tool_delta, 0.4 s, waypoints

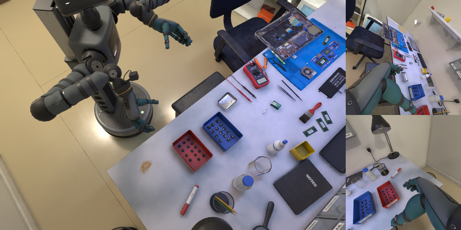R -74 792 326, 71 70 3, -15 20 -97, 94, tips 15 -8 124, 21 101 125, 4 102 125, -12 102 122, -28 101 104. L 26 745 636, 43 27 -86, -81 -31 -50, 96, tips 15 12 123, 21 -106 124, 4 -106 125, -13 -107 122, -28 -104 102. Camera 1016, 0 92 38, 100 0 0

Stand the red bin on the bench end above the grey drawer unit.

R507555579500500501464t500520500i500481500m500480500r500480500l500485505 L500500501
